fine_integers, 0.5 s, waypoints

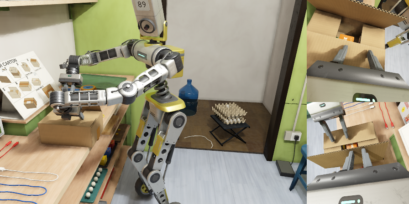R 527 -26 192, 38 56 -74, 82 -57 0, 24. L 525 107 132, -40 -58 -71, -82 57 0, 60. Base. Camera 733 1265 675, -45 -81 -38, -88 48 1
52692,-2642,19153,-23474,-12341,-9111,2364,52459,10720,13195,11221,-21280,4633,5987,0,0,0

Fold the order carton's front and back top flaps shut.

54052,-743,16898,-23060,-12123,-9713,2367,52538,10831,12880,11278,-21278,4587,6002,-2,6,-1
